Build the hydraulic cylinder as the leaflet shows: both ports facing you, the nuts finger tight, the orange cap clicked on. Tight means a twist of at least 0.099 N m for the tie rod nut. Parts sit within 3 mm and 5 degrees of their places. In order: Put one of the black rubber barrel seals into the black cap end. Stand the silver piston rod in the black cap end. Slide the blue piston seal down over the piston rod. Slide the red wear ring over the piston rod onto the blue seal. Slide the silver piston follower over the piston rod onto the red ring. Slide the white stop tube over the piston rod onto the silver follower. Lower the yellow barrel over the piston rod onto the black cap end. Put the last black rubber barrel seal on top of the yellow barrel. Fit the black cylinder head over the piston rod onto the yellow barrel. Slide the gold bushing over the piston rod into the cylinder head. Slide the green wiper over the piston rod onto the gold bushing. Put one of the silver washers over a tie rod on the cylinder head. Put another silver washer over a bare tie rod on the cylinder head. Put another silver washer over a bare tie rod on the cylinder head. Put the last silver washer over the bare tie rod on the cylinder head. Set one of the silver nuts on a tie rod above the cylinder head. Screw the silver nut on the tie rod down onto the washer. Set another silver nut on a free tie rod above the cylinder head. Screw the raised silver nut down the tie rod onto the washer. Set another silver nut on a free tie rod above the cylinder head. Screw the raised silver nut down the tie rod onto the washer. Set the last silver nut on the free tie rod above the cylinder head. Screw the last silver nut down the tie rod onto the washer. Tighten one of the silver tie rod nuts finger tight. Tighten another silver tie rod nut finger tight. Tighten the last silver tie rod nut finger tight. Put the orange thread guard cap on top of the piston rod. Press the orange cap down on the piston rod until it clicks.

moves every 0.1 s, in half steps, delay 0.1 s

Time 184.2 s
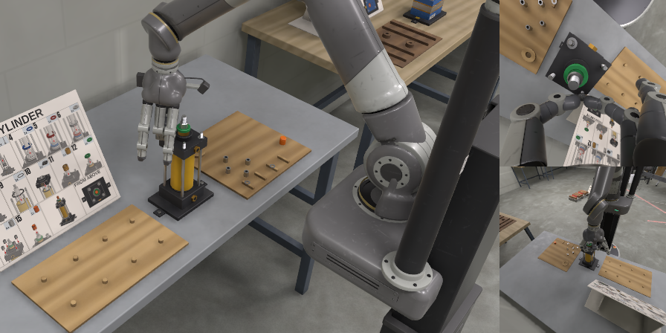C538 R472723565499600501488501401004t500484658i530601674m500512660r470600673e539596519

R500510500
R500510500
hold
R500504500
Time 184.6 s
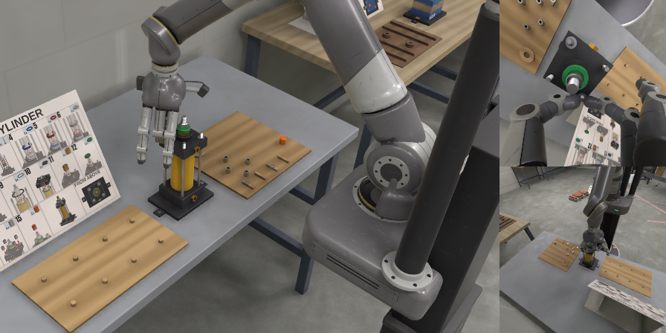C538 R472725565499600501488501401004t500484658i530601674m500512660r470600673e538597520

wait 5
Rt500501499m500498499
Rt500501500m500499500
Rt500498500m500502500
Rt500497500m500503500
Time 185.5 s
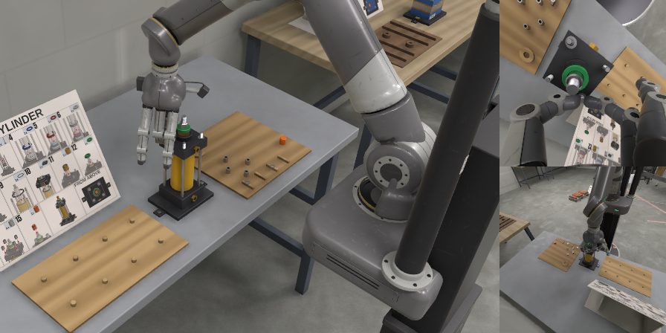C538 R472725565499600501488501401004t500484658i530601674m500512660r470600673e538597520

Rt500495500m500505500
Rt500494500i500507496m500507500r500507496
Rt500496500i500515491r500514492
Rt500498500i500516489r500515491
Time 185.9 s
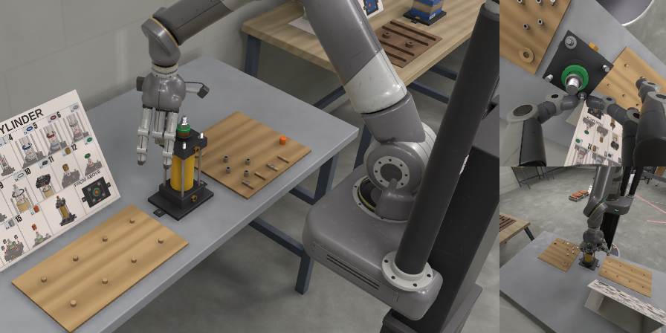C538 R472725564499600501488501401013t500479658i530602673m500516660r470601673e538597520

Ri500515489r500513492
Ri500510492r500511492
Ri500507495r500508493
hold
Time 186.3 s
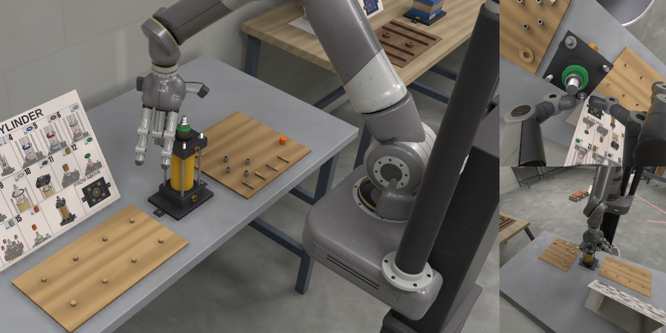C538 R472725564499600501488501401019t500477657i530621660m500520660r470619662e538597520

Ri500501499r500503497
Ri500501499
hold
Ri500503497
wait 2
Ri500504497
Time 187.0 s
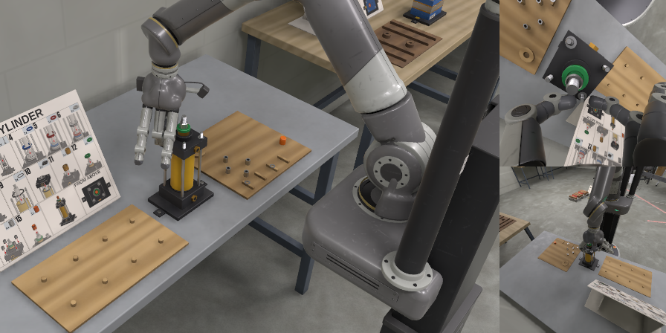C538 R472725564499600501488501401019t500477658i530622659m500520660r470624657e538597520

hold
Ri500502498
hold
hold
R502480501500504500500
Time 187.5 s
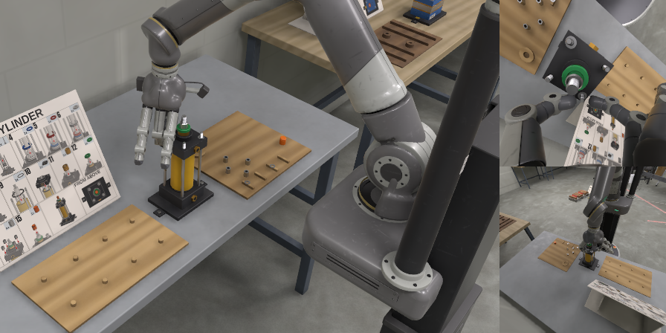C538 R472725564499600501488501401019t500477658i530625656m500520660r470624657e538597520

R502458501500512500500
R500434500500528500500
R500418500500546500500
R506420502498556499500
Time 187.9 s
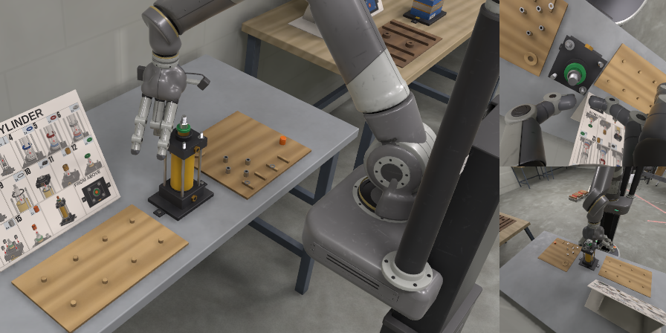C538 R472716565499600501476501403019t500477658i530625657m500520660r470624657e541594517

R514430508498560499500
R524452514500560500500
R535474518500560500500
R544496522498560499500
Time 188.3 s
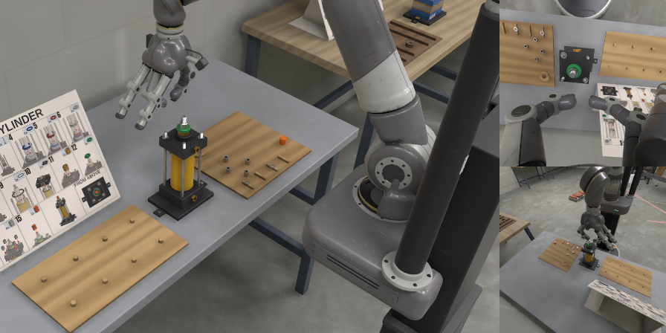C538 R475701566499600501436500423019t500477658i530625657m500520660r470624657e547589512

R550508527498560499500
R557520531500560500500
R562528532500562500500
R565532532500560500500e503500500
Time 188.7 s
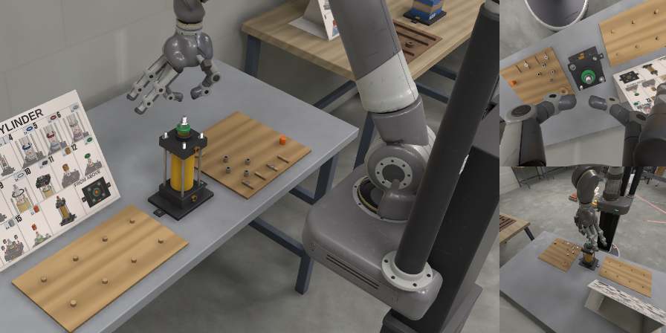C538 R486703572499600501408500462019t500477658i530625657m500520660r470624657e550587512

R563532533500560500500
R563532533500560500500
R566532536500560500500
R565534534500560500500
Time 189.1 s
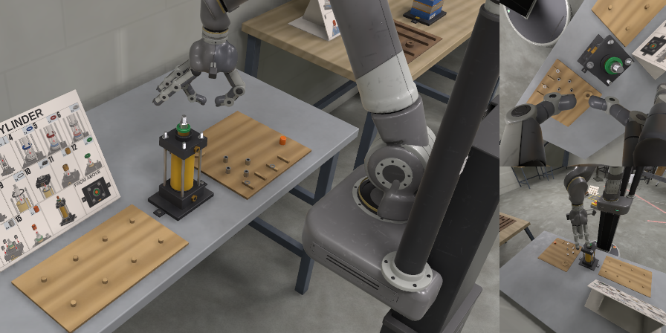C538 R500710579500600501400500509019t500477658i530625657m500520660r470624657e551588513

R563534533500560500500
R563534530501560498500
R562534532501560498500
R563534533502560501500
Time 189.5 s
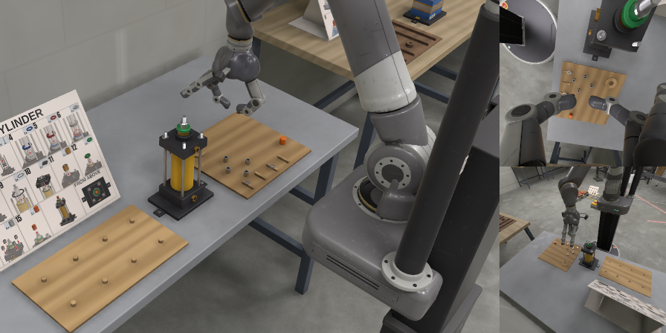C538 R515718587500600501416500554019t500477658i530625657m500520660r470624657e550589516

R566534533502560501500e485514519
R565534532500560500500
R560536531500560500500m500501500
R557542531501560498500
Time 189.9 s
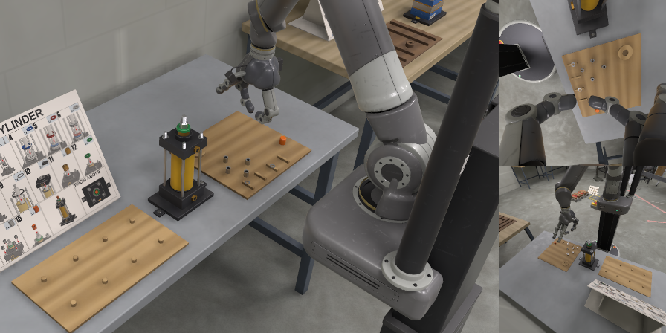C538 R529725594500600501450500587019t500477658i530625657m500520660r470624657e547592521

R553548527501560498500
R545554521502560501500
R537554517502556501500
R522534510503534500500
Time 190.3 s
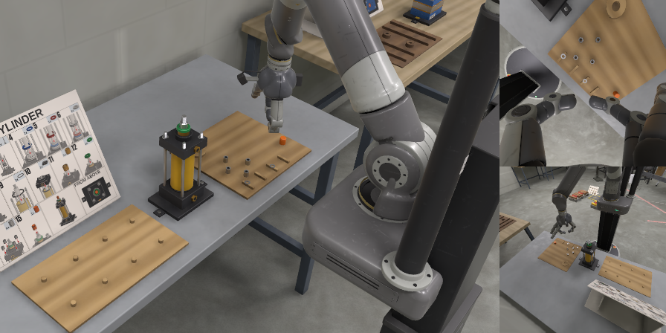C538 R540736600501600500496500600020t500477658i530625657m500521660r470624657e542599528

hold
hold
R498498499500498500500
hold
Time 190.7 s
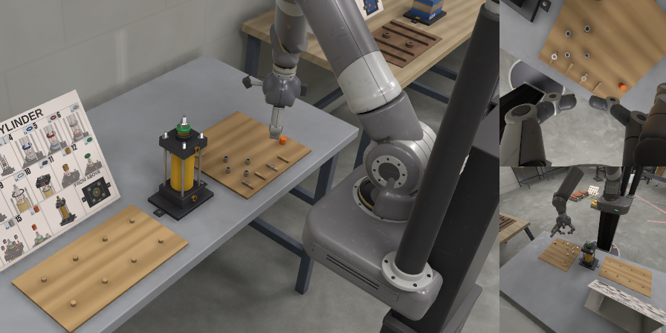C538 R543740602501600501511499599020t500477658i530625657m500521660r470624657e540601531

hold
R507536503500526500500
R514574508500554500500
R511594509500560500500
